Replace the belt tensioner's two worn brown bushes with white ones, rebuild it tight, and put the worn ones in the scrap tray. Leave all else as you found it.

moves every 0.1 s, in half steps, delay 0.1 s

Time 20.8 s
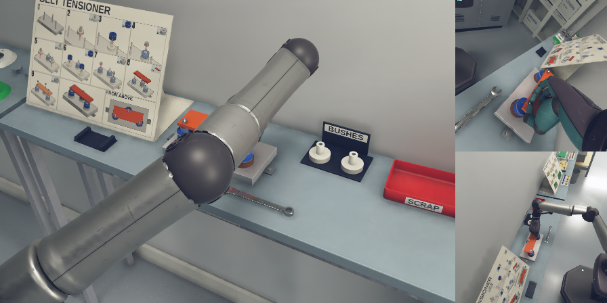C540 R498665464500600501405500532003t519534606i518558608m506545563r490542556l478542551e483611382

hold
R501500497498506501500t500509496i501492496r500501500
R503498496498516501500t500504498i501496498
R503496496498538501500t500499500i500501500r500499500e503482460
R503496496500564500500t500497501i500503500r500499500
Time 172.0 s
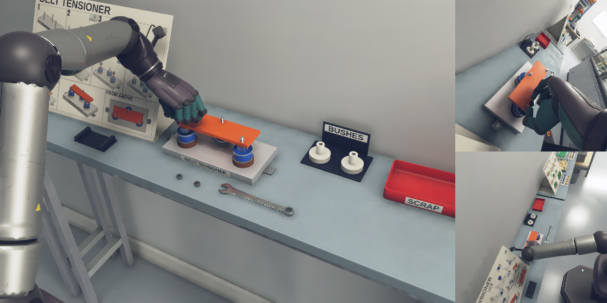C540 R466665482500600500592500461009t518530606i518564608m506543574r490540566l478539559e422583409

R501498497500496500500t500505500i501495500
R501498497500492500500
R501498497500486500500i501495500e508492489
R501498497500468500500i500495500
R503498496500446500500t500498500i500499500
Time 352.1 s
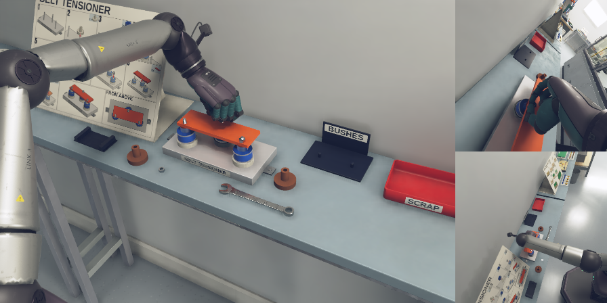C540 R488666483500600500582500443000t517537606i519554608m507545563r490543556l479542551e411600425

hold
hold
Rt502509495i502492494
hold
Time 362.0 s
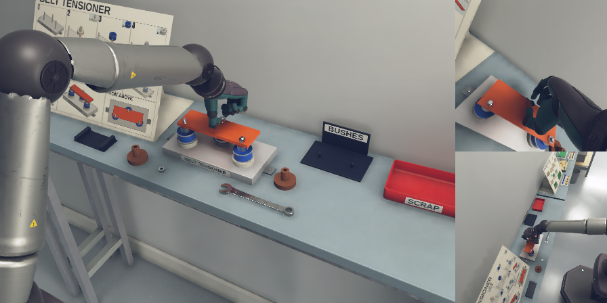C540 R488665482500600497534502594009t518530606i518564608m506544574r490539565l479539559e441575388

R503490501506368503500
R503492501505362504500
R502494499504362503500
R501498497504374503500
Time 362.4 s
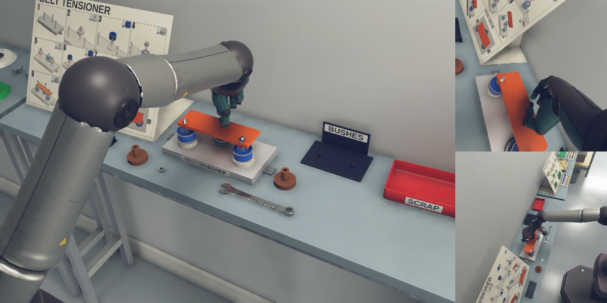C540 R488664483501600499464502593009t518530606i518564608m506544574r490540566l479539559e461587386

R502504495502390504500
R502504495502422504500
hold
hold
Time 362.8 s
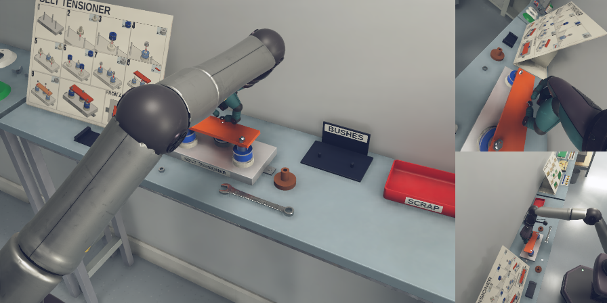C540 R488665483500600500420500560009t518530606i518564608m506544574r490540566l479539559e469600394

R500500496498494501500
hold
hold
hold
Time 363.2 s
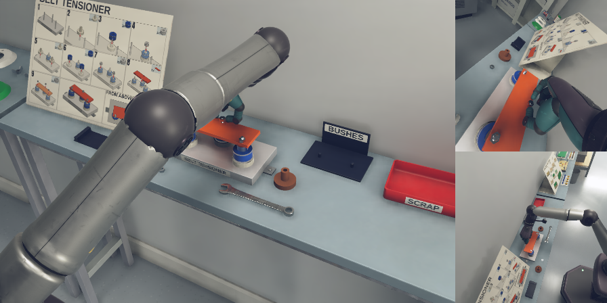C540 R488665483500600500417500556009t518530606i518564608m506544574r490540566l479539559e470601395

R499498498500502500500t500504500i500495500
R499498498500504500500
R499498498500508500500t500504500i501495500
R499498498502514499500i501495500
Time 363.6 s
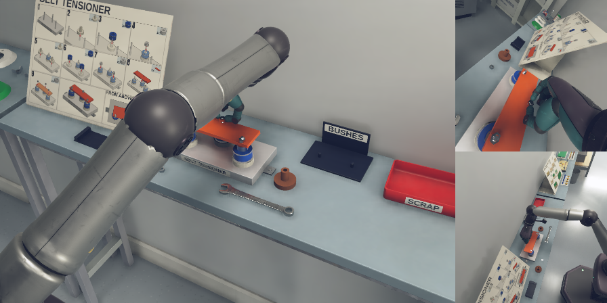C540 R488665483499600500418500557004t518533606i518560608m506544574r490540566l479539559e470601395

R499498498502530499500t500502500i500499500
R500500496500552500500t500502500
R500500496500582500500t500501499i500496498r500500499
R500500496500606500500t501501499m500500498r500500498l500500498
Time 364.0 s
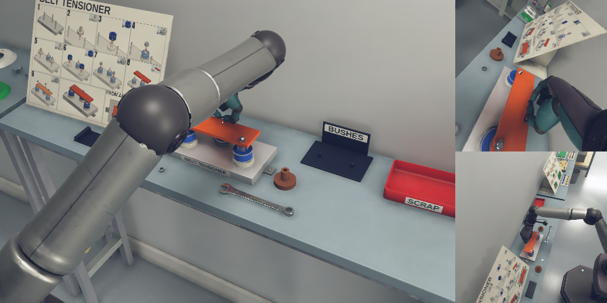C540 R488665483500600500434500575002t517534606i518559608m506544574r490540566l479539559e467594389

R500500496500622500500t501502499i501494498m500500497r500500497
R499500494502630499500t501504499m500500497r500500497l501500497
R499500494502630499500t501505498i501494497m500500497r500500497
R499500494501628497500i501493497m500500497l501501498
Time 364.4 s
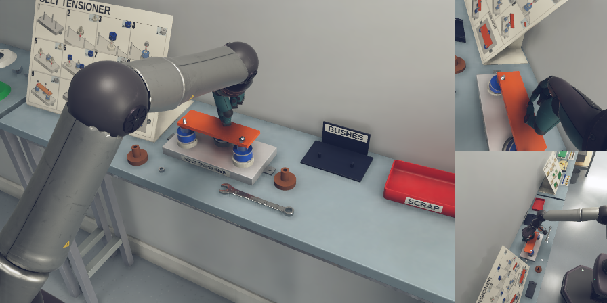C540 R488665482500600499497501600002t517534606i518558608m506544570r490540562l479539556e452579384

R497500495502622499500
R497500495502616499500t501506497i502492496m500500497r500501498l500501498
R495500496502610499500
R495500496501610497500t501507497i502491495m500500498r500501498l500501498
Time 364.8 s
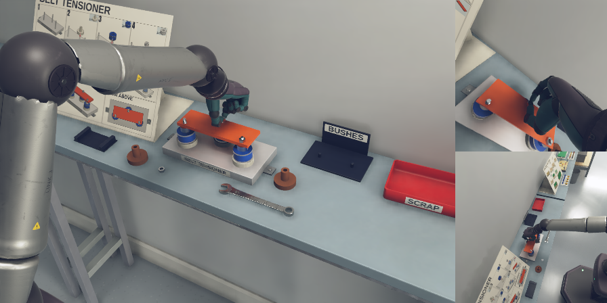C540 R489665482499600499558501581002t518534605i519558608m506544567r490541560l479540554e430574393

R496500497499610498500
R495498498499618498500t500508496i501489494m500501498r499501498l500500498
R496498500498624496500
R496498500498630496500t501510496i502488494m500501498r500501498l500500499
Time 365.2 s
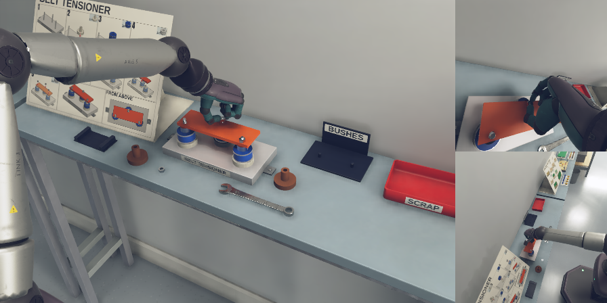C540 R488665481498600500595502531002t518534605i518558608m506545565r490542558l479541552e411580407

R496498500498630496500
R496498500498624496500
R496498502498612496500
R496500502499590498500i502489492m500500499r499501499l500501499
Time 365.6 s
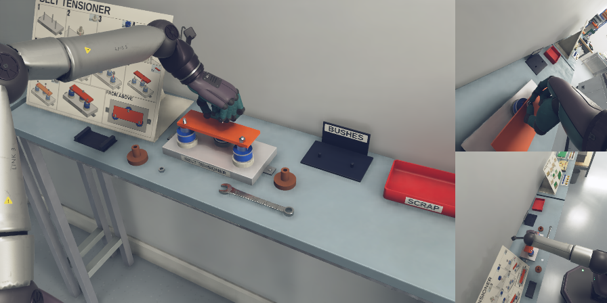C540 R488665481499600501593501463002t517534606i518557609m506545564r490542557l478541552e406595421

R496500502497566499500
R498500501498540501500
R498500501
hold
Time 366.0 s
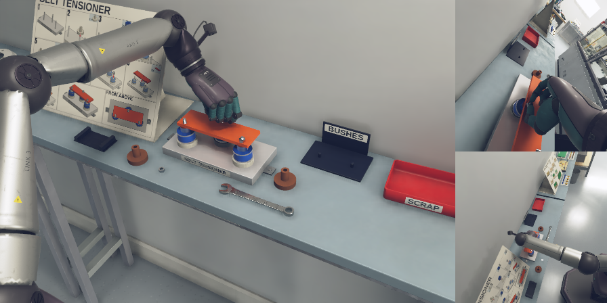C540 R488665481500600500578500438002t517534606i518558609m506545563r490543556l478542551e410602427

hold
hold
R498498501500494500500t501508496i502491494
R498496501500484500500t501503499i501497498
R500494500500462500500t500499500i500501500
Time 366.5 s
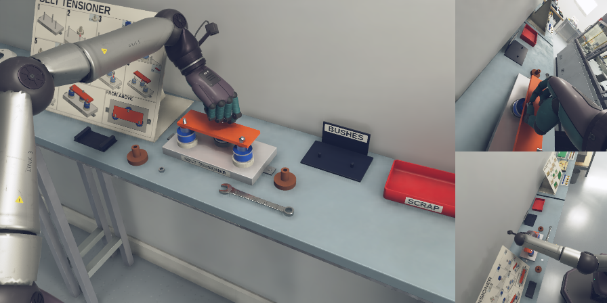C540 R488665481500600500578500438002t517534606i518558609m506545563r490543556l478542551e410602427

R500494500500436500500t500496500i499503500e463454465
R499496498500406500500t500494500i499506500
R501498497500384500500t500497500i499507499m500499505r500498503l501498502
R503498496500370500500i499504499m500499506r500499503l500499503
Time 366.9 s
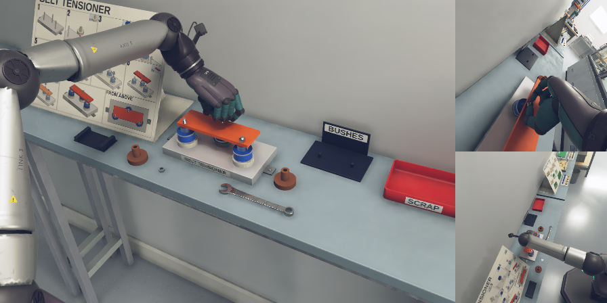C540 R488664482499600500593501463007t517531606i518561609m506545563r490543556l478542551e405596422

R501498497499364498500i500501499m500500506r500498506l501498505
R501500497502366499500m500500506r500499503l500499503
R499498498502372499500m500499505r500500502l501498503
R499496498504378498500r500500502l501499503
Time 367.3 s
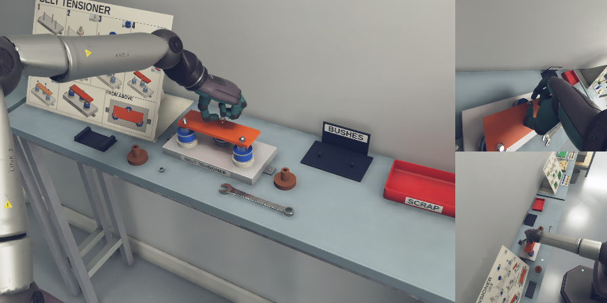C540 R488665482498600499594502533010t517530606i518565608m506544570r490541562l478540556e410581407

R500492500504386498500m500500502
R500492500504388498500r500500502
R501492502504386498500r500500502l500500501
R503490501504382500500
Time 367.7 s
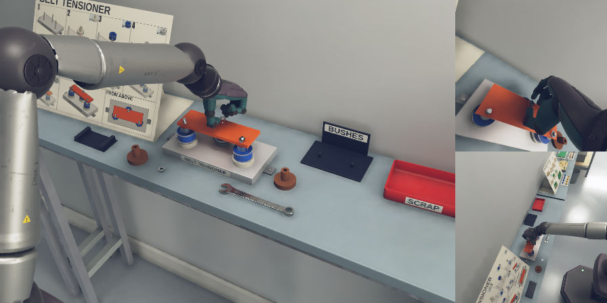C540 R488665482499600498549502587009t517530606i518564608m507544574r490541564l479539559e435574390

R503490501505376502500
R503490501506368503500r500499501
R501492502505364504500
R503494501505362504500
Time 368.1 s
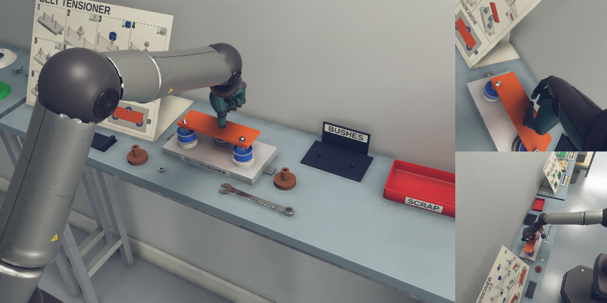C540 R488665482501600498483502598009t517530606i518564608m507544574r490540566l479538559e457583385

R502498499502372504500
R503504496502390504500
R500506496501422502500
R499504494
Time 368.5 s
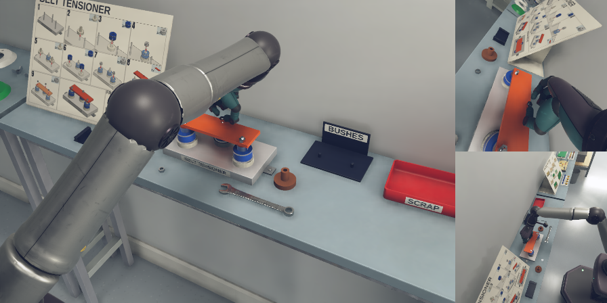C540 R488665483501600500425500566009t517530606i518564608m507544574r490540566l479538559e468598393

hold
hold
hold
hold
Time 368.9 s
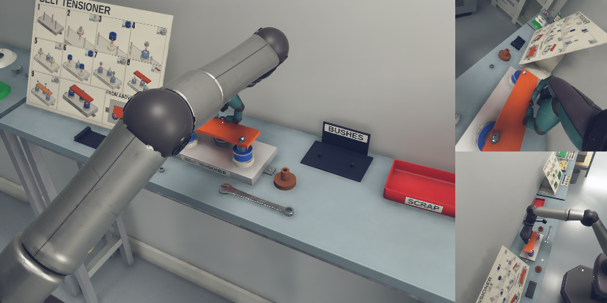C540 R488665483500600500417500556009t517530606i518564608m507544574r490540566l479538559e469600394

hold
Rt500503500i500497500
R499498498500504500500t500505500i500495500
R499498498500508500500
R499498498500514500500i500495500
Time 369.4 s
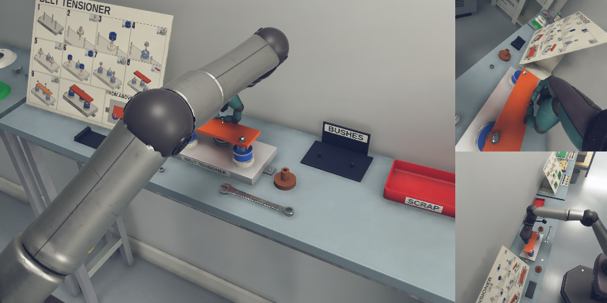C540 R488665483500600500418500557003t517534606i518561608m507544574r490540566l479538559e469600394

R501498497500530500500i500495500
R501498497500552500500t500497500i500499500
R501500497500582500500t501501499i501497498m500500499r500500499l500501500
R500500496500606500500t501506496i501493495m500500497r500500497l501501498
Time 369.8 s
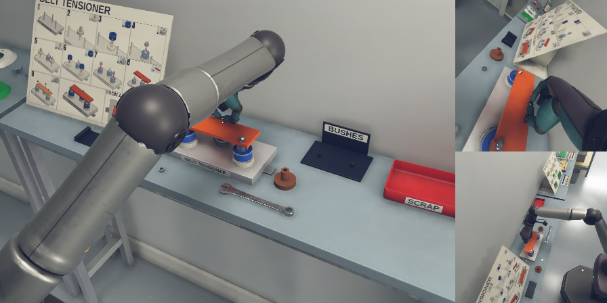C540 R488665483500600499434500575003t517533606i518558608m507544574r490540566l479539559e467594390

R500498496502622499500t501510495i502490494
R499498494502630499500i502491495m500500497r500500497l501501497
R499500494502630499500t501510495i502489494m500500497r500500497
R499500494502628499500m500500497l500500498
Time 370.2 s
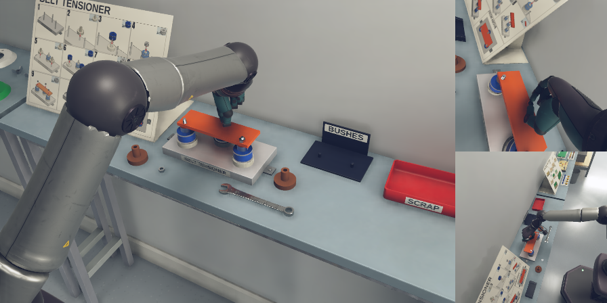C540 R488665482500600499488501599002t517534606i518558608m507544571r490540563l479540556e457583385

R497500495502622499500m500500497r500500497l500500498
R497500495502616499500
R495500496502610499500m500500497r500501497l500501498
R496500497502610499500
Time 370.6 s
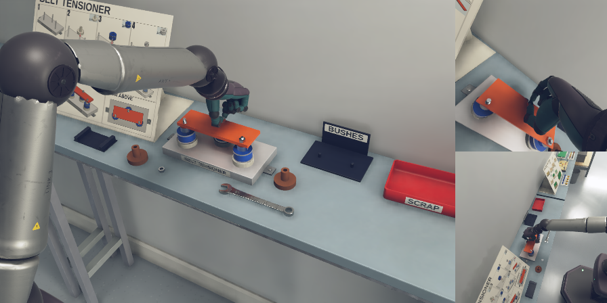C540 R489665482499600499558501581002t518534605i518558608m507544567r490540559l479540554e430574393

R496500497501610497500t500509496m500500497r500501498l500501498
R495498498498618496500e369556604
R496498500498624496500
R496498500498630496500m500501499r500501499l500501499
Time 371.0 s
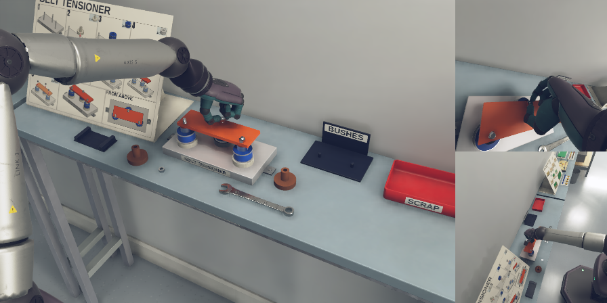C540 R488665481498600500592502539002t518534605i518558608m507544564r490541557l478541552e414578403

R496498500498630496500
R496498502498624496500
R496498502499612498500r500501499
R496500502499590498500
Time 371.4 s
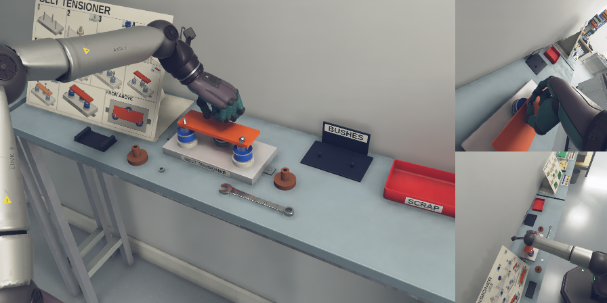C540 R488665481499600501596501470002t517534606i518558608m507545563r490542556l478542551e404592419

R497500499497566499500
R497500499498540501500
hold
hold
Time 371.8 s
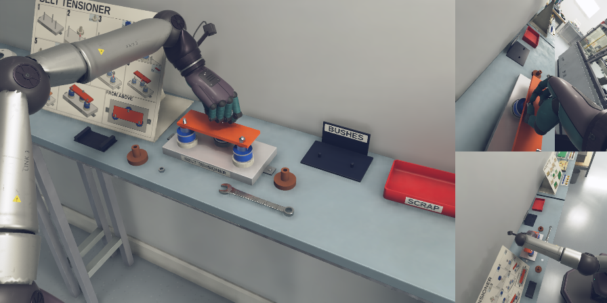C540 R488665481500600500579500439002t517534606i518558608m507545563r490543556l478542551e408602427

hold
hold
R500498500500494500500t501507497i502491495
R500496500500484500500t500502499i500497499
R500494500500462500500t500499500i500501500
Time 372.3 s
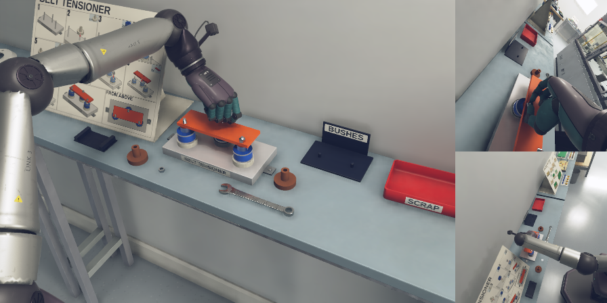C540 R487665481500600500578500438002t517534606i518558608m507545563r490543556l478542551e409603427

R500494500500436500500t500496501i500503500
R501494497500408500500t500494501i499505499
R502496495500384500500t500497500i499505500m500500501
R502498495500370500500m500499505r500497503l500500503
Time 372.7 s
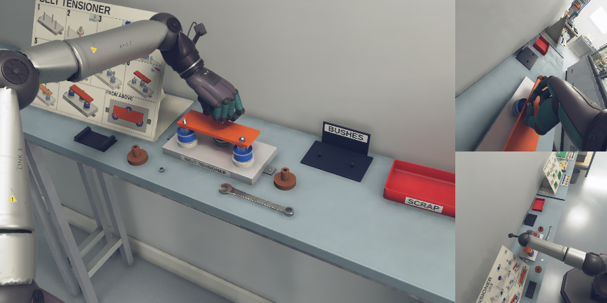C540 R488664482499600500595501470009t517530606i518562608m507545563r490543556l478542551e404592419

R501500497502364499500m500500506r500498506l501498505
R501500497502368499500t501500500m500500506l501497506
R501498497504372498500m500500506r500500503l500499503
R501496497504378498500r500500502l500500502
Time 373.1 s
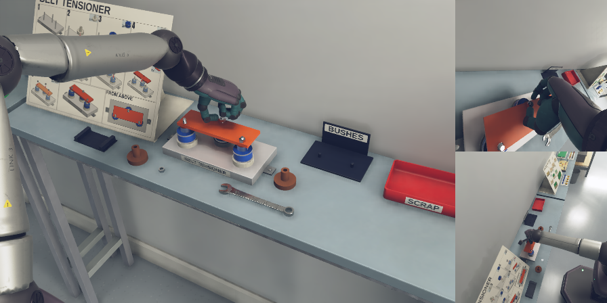C540 R488665482498600499594502533009t517530606i518564608m507544569r490540561l479540556e410581407

R502494499504384498500r500500502l500500502
R502492499504388498500m499500502r500500502
R503490501504388498500r500500502
R503490501504384500500m500500501r500500502
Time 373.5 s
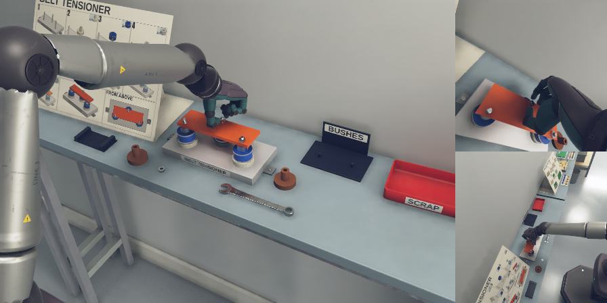C540 R488666482499600498548502587009t518530606i517564608m506544574r490540564l478540559e436574390

R501490502505376502500l501499501
R501492502504368503500
R503492501505364504500
R502494499505362504500
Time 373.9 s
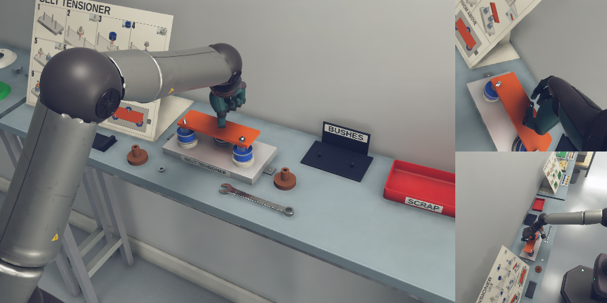C540 R488665483501600498492502600009t518530606i517564608m506544574r490540566l479539560e452580385

R503498496504372503500
R502504495502390504500
R502506495501422502500
hold
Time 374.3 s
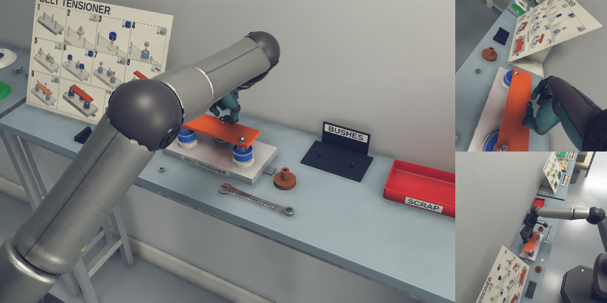C540 R488665483501600500425501566009t518530606i517564608m507544574r490540566l479539560e469598393

hold
hold
hold
hold
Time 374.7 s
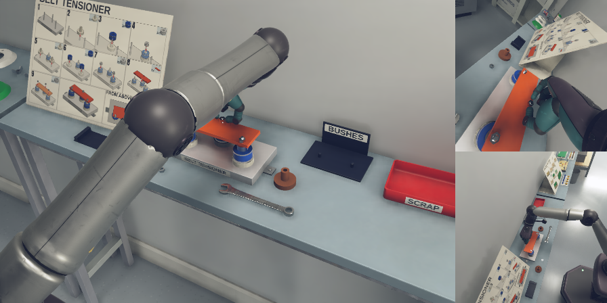C540 R488665483500600500417500556009t518530606i517564608m507544574r490540566l479539560e470600394

hold
hold
hold
R497498499
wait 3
R499498498500502500500t500503500i501496499
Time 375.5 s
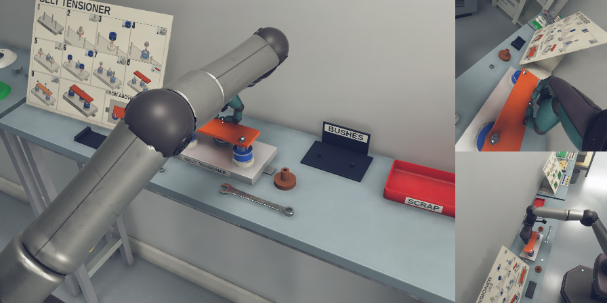C540 R488665483500600500417500556009t518530606i517564608m507544574r490540566l479539560e470601395

R498498496500504500500t500505500i501494499
R500498496500506500500
R500498496500512500500i500495500
R501498497500530500500t500497500i500496500
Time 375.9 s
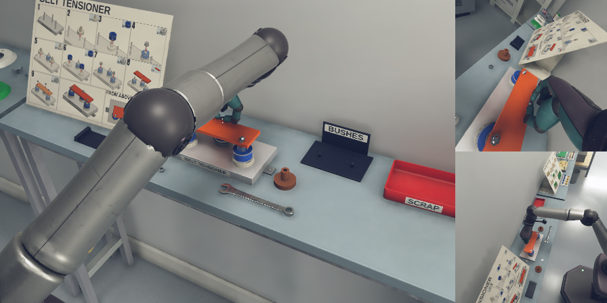C540 R488665483500600500418500558003t518534606i518559607m507544574r490540566l479539560e469600394

R499498498500554500500t500499499i500499499e474450468
R501500497500584500500t501502498i501497498m500500498r500500499l500501498
R502498495500608500500t501504498m500500497r500500497l500500498
R502498495502622499500t501505499i501495498m500500497l500500497
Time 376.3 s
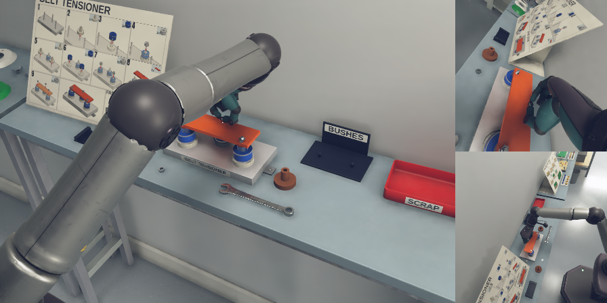C540 R488665483500600499447501585003t518533606i519558608m507544573r490540564l479539558e464590388

R499500494502630499500t500505498i501494497m500500497r500500497
R497500495502630499500t500506498i501492497m500500497r500500497l500500498
R497502495502628499500i501492496m500500497l500501498
R497502495502622499500t501507497i502491495m500500497r500501498
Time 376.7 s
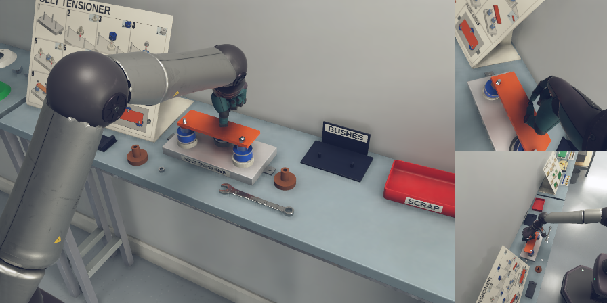C540 R488665482500600499515501599002t517534606i518558608m507544569r490540561l479539555e446577386

R497502495502614499500
R495502496502610499500t501508497i502490495m500500497r499501498l500501498
R494502497502610499500
R495500498499612498500t500509496i501489494m500501498r500501498l500501498
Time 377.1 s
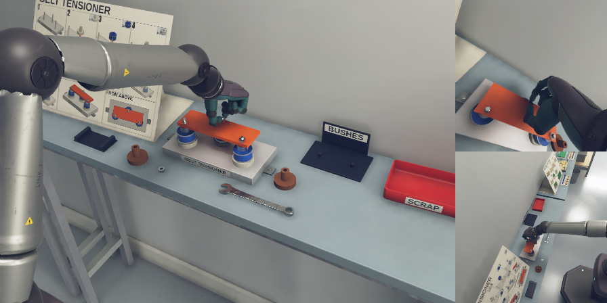C540 R488665482498600500564501577002t518534606i519558608m507544566r490541559l478541554e430574393

R495500498498618496500
R495500498498624496500i502488494m500501498r500501498l500501498
R495498498498630496500
R496498500498630496500
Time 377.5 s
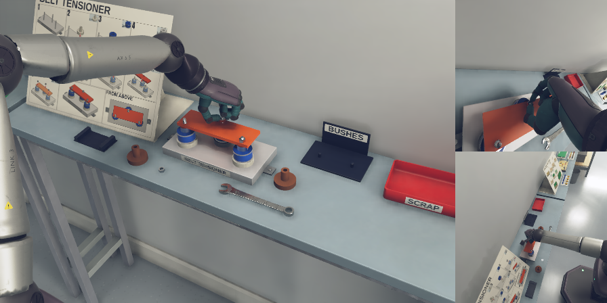C540 R488665481498600500598502522003t518534606i519558608m507545564r490542557l478542552e410581407

R494500501498622496500
R494500501498610496500
R494500501499590498500
R496500502497566499500
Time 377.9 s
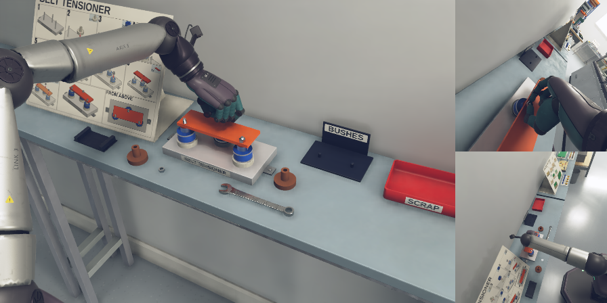C540 R488665481500600501588500452003t517534606i519558609m507545563r490542556l478542551e406599424

R496500502498540501500
hold
hold
hold
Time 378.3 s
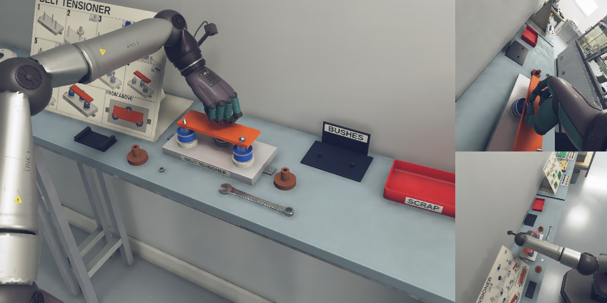C540 R488665481500600500578500438003t517534606i519558609m507545563r490542556l478542551e409603427

hold
R498498501500494500500t501507496i501491494
R498496501500484500500t500502499i500497498
R498496501500462500500t500499500i500501500
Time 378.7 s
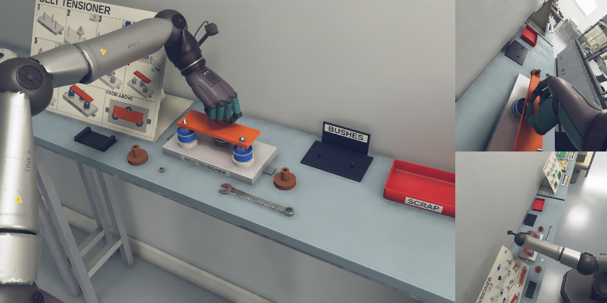C540 R488665481500600500580500439002t517534606i518558609m507545563r490542556l478542551e409603427

R498494501500438500500t500496500i500503500
R499496498500408500500t500494501i500505500e461428444
R501496497500384500500t500497500i499507499m500499505r500499502l501498502
R500498496500370500500t500499500i499504499m500500506r500498506l500499503
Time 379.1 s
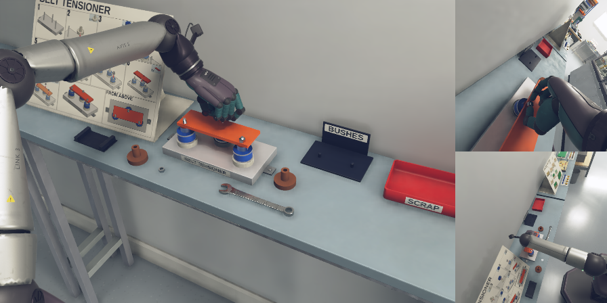C540 R488664482499600500598501478010t517529606i518563608m507545564r490542557l478541551e404593419

R501500497500364500500m500500506r500500505l501498505
R501500497502366499500m500500506r500500503l500499503
R500498500502370499500i500499500r500500502l501498503
R500496500504378498500m500499504r500500502l501499503
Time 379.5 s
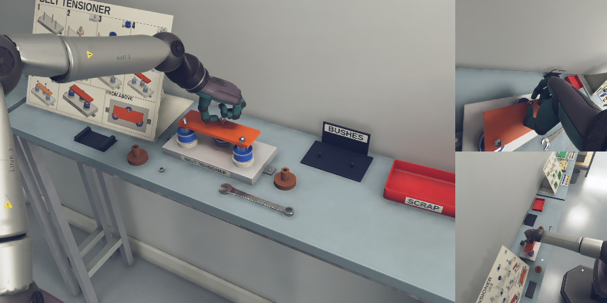C540 R488665482498600499587502549010t517530606i517565608m507544572r490541562l478539556e414578404

R500494500504384498500m500500501r500500502
R500492500504388498500m499500501r500500502
R501490502504386498500r500500502l500500501
R501490502504382500500
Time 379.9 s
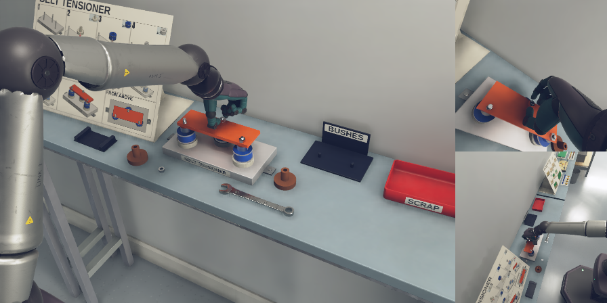C540 R488666482500600497542502591009t517530606i518564608m506544574r490541565l479539559e435574391

R501490502505374502500r500499501
R503490501505368502500
R503490501506364503500
R502492499505362504500
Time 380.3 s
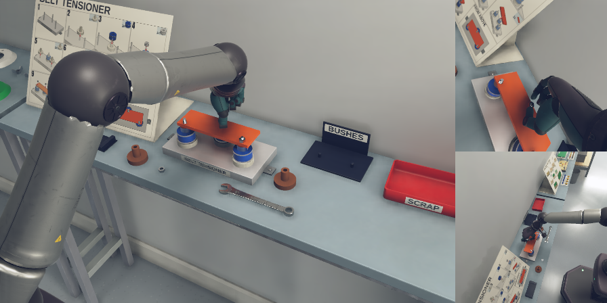C540 R488665483501600498483502598009t517530606i518564608m506544574r490540566l479539559e452580386

R501498497502372504500
R503504496502390504500
R500506496501422502500
hold
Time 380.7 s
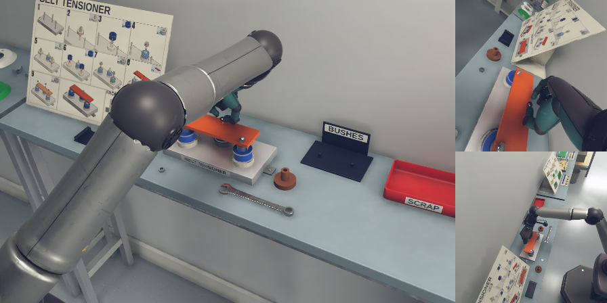C540 R488665483501600500425500566009t517530606i518564608m506544574r490540566l479539559e467595391

R500502496
hold
hold
hold
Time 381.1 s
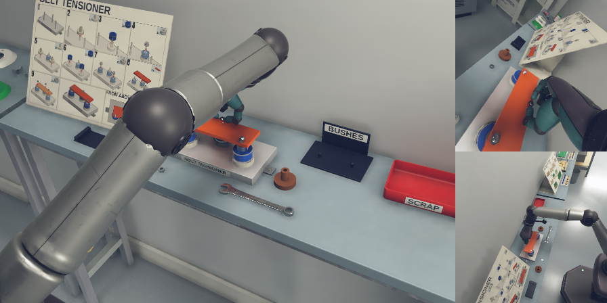C540 R488665483500600500417500556009t517530606i518564608m506544574r490540566l479539559e469600395

Rt500505500i500495500
R499498498500504500500
R499498498500506500500i500495500
R499498498500514500500i501495500
R499498498500530500500t500497500i501495500
